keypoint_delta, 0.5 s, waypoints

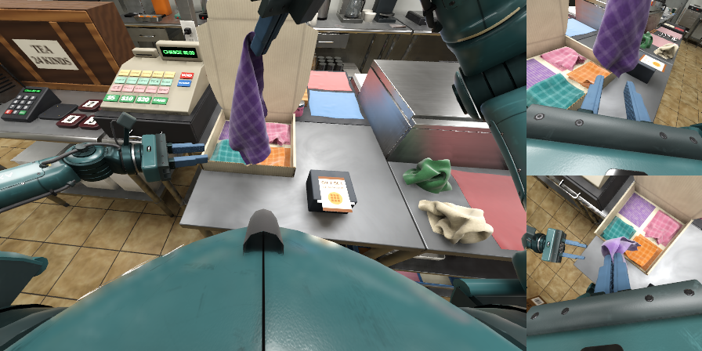R -4 95 347, -40 82 41, 72 0 70, 2. L -155 311 313, 89 25 37, 38 1 -92, 32. Base. Head 0 52. Camera 495, 0 79 62, 100 0 0

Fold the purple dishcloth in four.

R500500502507503498497501495 L499497502501500496503500497 B500500500 E499500
